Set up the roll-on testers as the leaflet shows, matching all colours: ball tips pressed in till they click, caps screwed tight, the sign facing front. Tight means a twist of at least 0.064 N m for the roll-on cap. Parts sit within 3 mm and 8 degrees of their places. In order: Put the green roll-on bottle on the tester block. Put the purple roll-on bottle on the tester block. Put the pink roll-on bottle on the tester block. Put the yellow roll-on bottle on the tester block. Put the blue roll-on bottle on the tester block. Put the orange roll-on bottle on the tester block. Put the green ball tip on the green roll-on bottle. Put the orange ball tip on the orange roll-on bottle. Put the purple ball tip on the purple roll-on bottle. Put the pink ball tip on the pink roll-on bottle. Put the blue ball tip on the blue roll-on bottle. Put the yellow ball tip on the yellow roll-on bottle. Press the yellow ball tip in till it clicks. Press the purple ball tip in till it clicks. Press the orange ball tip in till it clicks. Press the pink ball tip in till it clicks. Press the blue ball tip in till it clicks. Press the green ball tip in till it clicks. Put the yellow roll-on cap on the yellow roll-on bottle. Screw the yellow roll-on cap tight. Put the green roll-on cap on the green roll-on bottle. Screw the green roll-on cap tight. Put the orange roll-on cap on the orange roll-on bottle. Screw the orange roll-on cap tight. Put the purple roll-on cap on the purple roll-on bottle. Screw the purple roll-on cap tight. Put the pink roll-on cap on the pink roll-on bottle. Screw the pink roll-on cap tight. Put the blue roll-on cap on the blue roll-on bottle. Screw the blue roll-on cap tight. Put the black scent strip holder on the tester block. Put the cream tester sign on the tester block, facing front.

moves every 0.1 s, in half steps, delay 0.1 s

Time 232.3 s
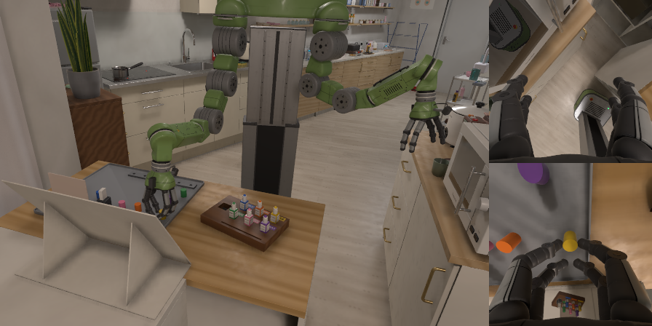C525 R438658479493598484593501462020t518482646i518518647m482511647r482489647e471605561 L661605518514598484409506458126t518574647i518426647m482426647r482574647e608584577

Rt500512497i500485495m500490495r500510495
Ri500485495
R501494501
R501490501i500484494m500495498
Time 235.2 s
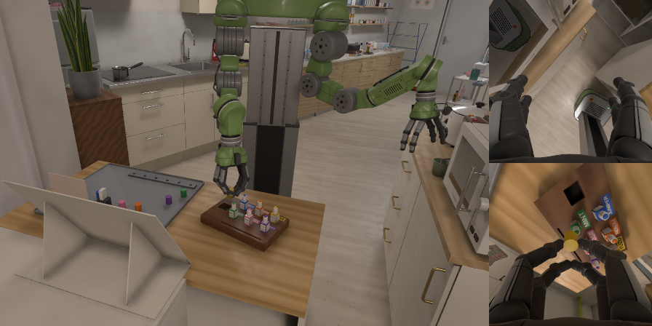C525 R501633474506599489587500549017t518484647i518517647m482506644r482494644e491598554 L661605518514598485409506458126t518574647i518426647m482426647r482574647e608584577

R628498496496446496500
R618498497496450496500
R601498499496456496500
R572504500496468496500
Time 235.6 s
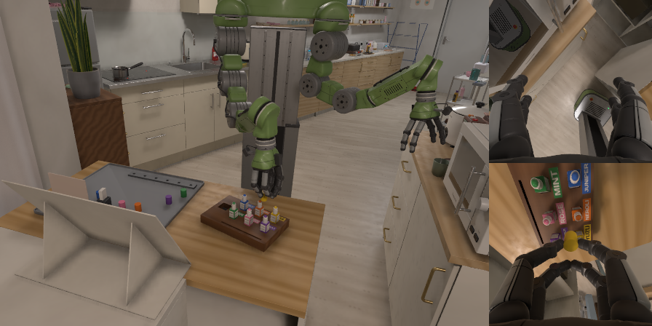C525 R529632473512599491562499579017t518484647i518517647m482506644r482494644e501595551 L662605518514598485409506458126t518574647i518426647m482426647r482574647e608584577

R538514501497484497500
R511516501497494497500
R500508503
hold
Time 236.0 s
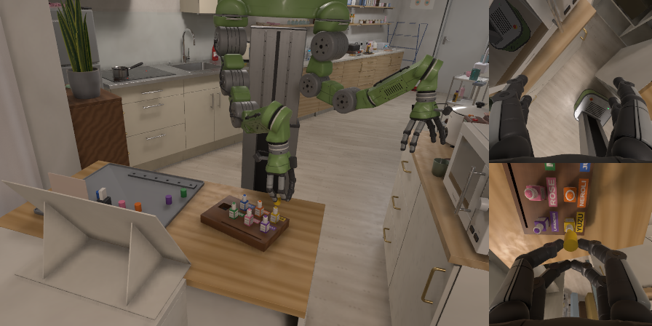C525 R537635473515599491552500586017t518484647i518517647m482506644r482494644e505594550 L662605518514598484409506458126t518574647i518426647m482426647r482574647e608584577

hold
hold
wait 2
R496498501
hold
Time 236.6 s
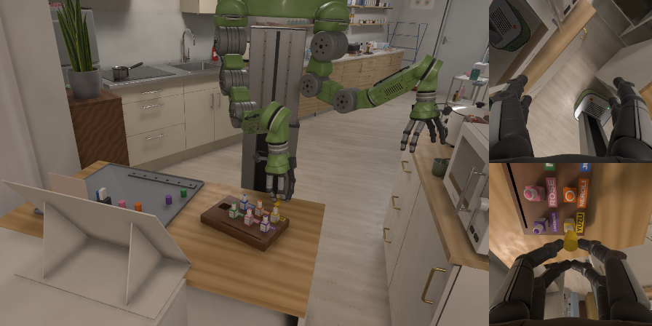C525 R537635473515598491552500585017t518484647i518517647m482506644r482494644e505594550 L662605518514598485409506458126t518574647i518426647m482426647r482574647e608584577

hold
hold
R497508503t500512495i500483493m500492496r500508496
R497518503i500482493
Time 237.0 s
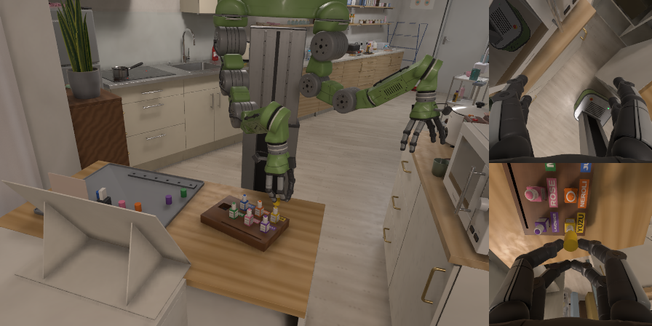C525 R536635473515598491552500585017t518484647i518517647m482506644r482494644e505594550 L661605518514598484409506458126t518574647i518426647m482426647r482574647e608584577

R496524501499500501500
R496524501
R497520503
R497514503
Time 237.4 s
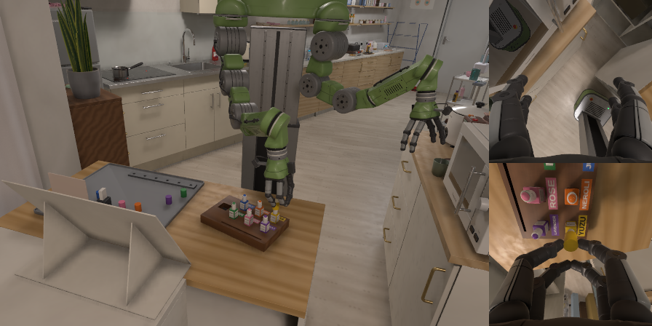C525 R536640473515598491552500585017t518484647i518517647m482506643r482494643e505596551 L661605518514598484409506458126t518574647i518426647m482426647r482574647e608584577

R497508503500504500500
R497502503500508500500
R496500501500518500500
R494500500500534500500
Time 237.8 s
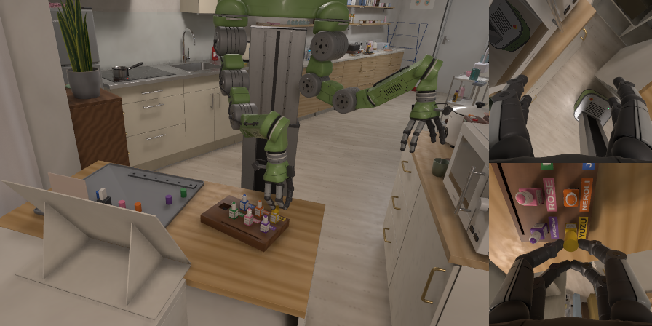C525 R536642473514599490554500584016t518485647i518517647m482506643r482494643e505596551 L661605518514598484409506458126t518574647i518426647m482426647r482574647e608584577

R493500498500556500500
R492500497500574500500
R489500496499588501500
R486500496499596501500
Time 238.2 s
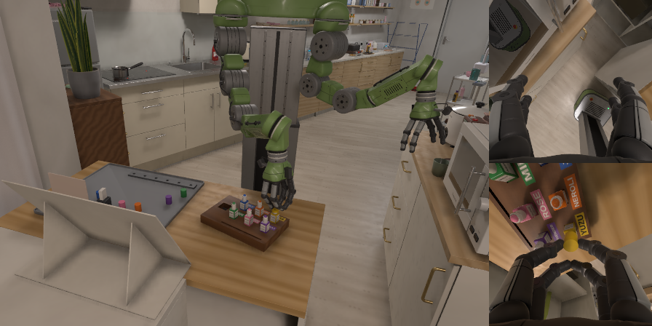C525 R535643472509599486583500556016t518485647i518517647m482506643r482494643e505598552 L661605518514598485409506458126t518574647i518426647m482426647r482574647e608584577

R486500499500598500500
R486500502500598500500
R486500505500598500500
R487500506500600500500
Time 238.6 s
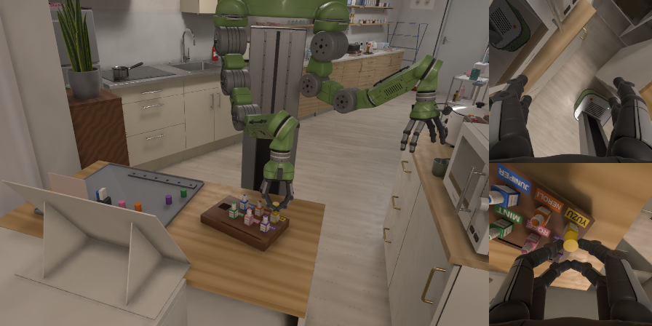C525 R532643471497599483599501486016t518485647i518517647m482506643r482494643e508597552 L662605519514598484409506458126t518574647i518426647m482426647r482574647e608584577

R488500508499598501500
R490500509499598501500
R491500514500598500500
R492500512500598500500
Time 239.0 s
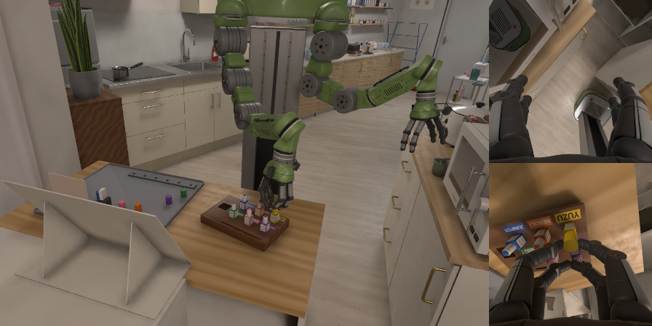C525 R529643472486598490563501422016t518485647i518517647m482506643r482494643e510595550 L661605519514598484409506458126t518574647i518426647m482426647r482574647e608584577

R495500512500598500500
R496500514500596500500
R498500513500584500500
R498500510500566500500
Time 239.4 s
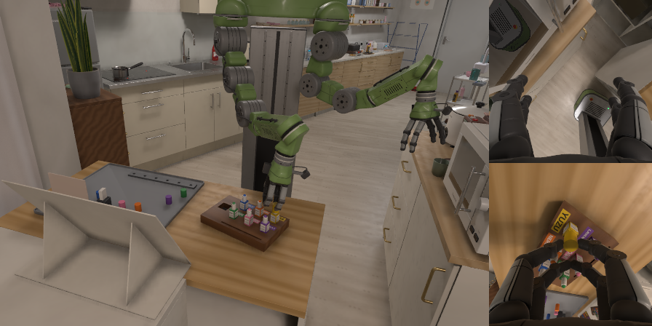C525 R528643475483598502494501400016t518484647i518517647m482506643r482494643e511591546 L661605518514598484409506458126t518574647i518426647m482426647r482574647e608584577

R498498507500538500500
R498498504500514500500
hold
hold
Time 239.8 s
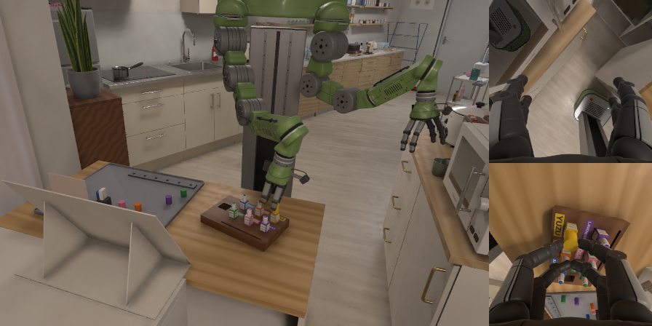C525 R529643477484598508463501407016t518484647i518517647m482506643r482494643e511590544 L661605518514598484409506458126t518574647i518426647m482426647r482574647e608584577

R499500501500494500500t500509496i500486495m500494497r500506497
R499500501500492500500t500503499i500495499m500498499r500502499
R496500501500490500500t500499500i500501500m500501500r500499500
R496500501500488500500t500499500m500501500r500499500
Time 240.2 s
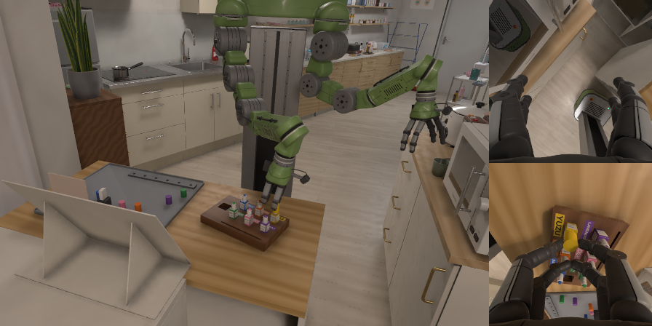C525 R529643476484598507465501406017t518484647i518517647m482506643r482494644e511589544 L661605519514598484409506458126t518574647i518426647m482426647r482574647e608584577

R497500500500480500500t500498500i500502500m500502500r500498500
R499498499500466500500t500498500i500502500m500502500r500498500
R497498497500444500500t500495500i500506500m500508501r500492501
R498498494499424499500t500495500m500512502r500488502
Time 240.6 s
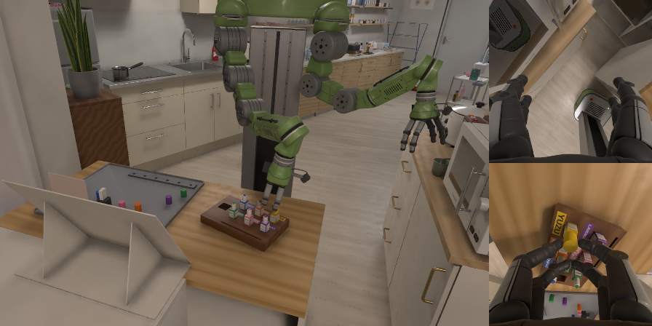C525 R528643476483598505482502402022t518481647i518520647m482508644r482492644e511590545 L661605518514598485409506458126t518574647i518426647m482426647r482574647e608584577

R499498493499408499500i500503500m500512502r500488502
R502498490500398500500r500491502
R503498492500394500500m500505501
R506498492500392500500
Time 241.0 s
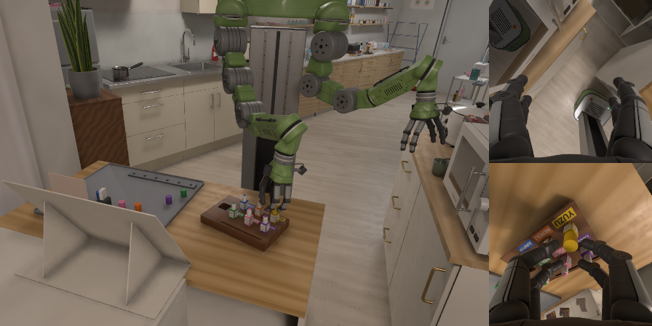C525 R529643473484598493547501412031t518477647i518524647m482520646r482479646e511594549 L661605519514598484409506458126t518574647i518426647m482426647r482574647e608584577

R507500493499392499500
R509500498499392499500r500499500
R510498499500392500500
R511498501500392500500
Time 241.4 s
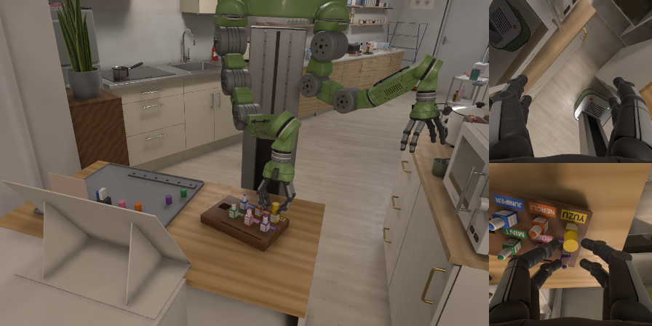C525 R531643471495599484597501474032t518476647i518524647m482523646r482477647e508597553 L661605518514598485409506458126t518574647i518426647m482426647r482574647e608584577

R511498504500392500500
R509498508500392500500
R509498510500392500500
R508500512501392499500
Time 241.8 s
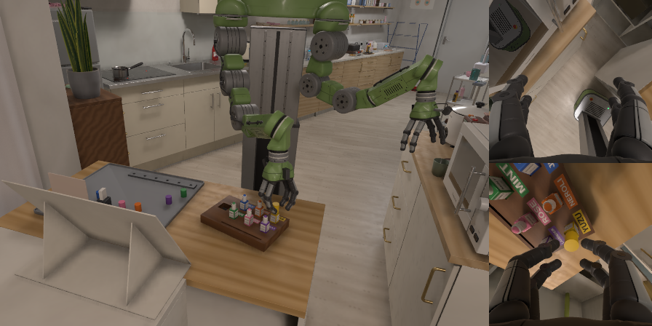C525 R534643471508599485585501553032t518476647i518524647m482523646r482477647e506597553 L661605518514598484409506458126t518574647i518426647m482426647r482574647e608584577

R503498513501392499500
R502498514499392499500
R500498516499392499500e498484480
R498498515500392500500e503480476
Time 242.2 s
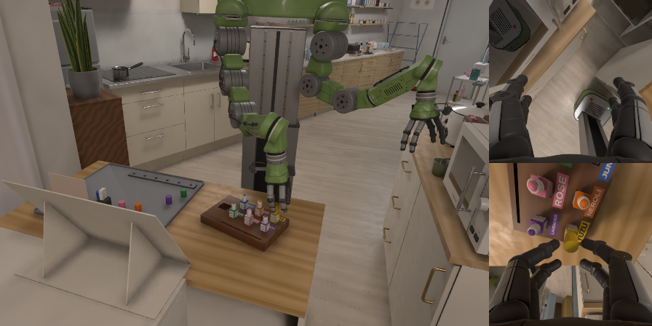C525 R536643474516599496519501598032t518476647i518524647m482523646r482477647e504594550 L661605518514598484409506458126t518574647i518426647m482426647r482574647e608584577

R495498515500392500500e506474473
R492498515501392499500
R489498512500390500500
R488498511500392500500
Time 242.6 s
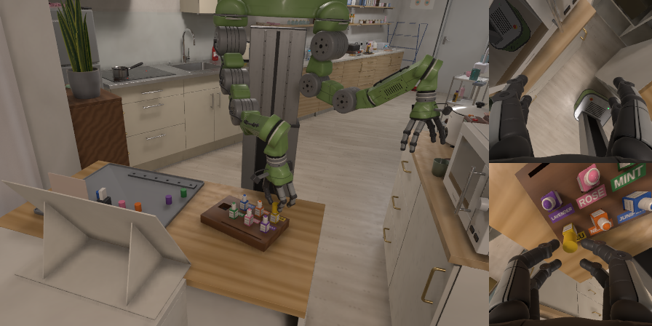C525 R536643477514598510441500581032t518476647i518524647m482523646r482477647e505589545 L662605518514598484409506458126t518574647i518426647m482426647r482574647e608584577

R487496509500392500500
R487498509500394500500
R488496505500412500500
R491498502500438500500
